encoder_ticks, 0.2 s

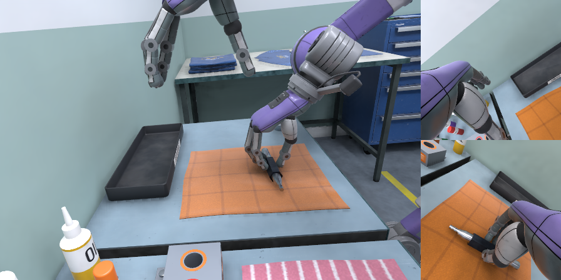R joints 76 19 -75 109 16 -93 76, 474 28 825, 1 0 -100, 100 1 1, 16, tips 15 32 124, 21 62 125, 4 63 125, -12 60 122. L joints 94 34 -48 104 45 -98 48, 585 136 1031, 0 0 -100, -100 0 0, 96, tips 15 12 123, 21 -106 124, 4 -106 125, -13 -107 122. Torso joints 413. Base. Camera 564 499 1096, 5 -91 -41, -100 -2 -9
2916,2264,1196,3293,2229,986,2912,16,15,32,124,21,62,125,4,63,125,-12,60,122,3121,2439,1497,3228,2555,937,2592,96,15,12,123,21,-106,124,4,-106,125,-13,-107,122,413,0,0,2048

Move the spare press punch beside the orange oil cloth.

2915,2265,1198,3296,2233,980,2911,16,15,31,124,21,63,125,4,64,125,-12,60,122,3122,2439,1497,3229,2555,937,2592,96,15,12,123,21,-106,124,4,-106,125,-13,-107,122,413,0,0,2048
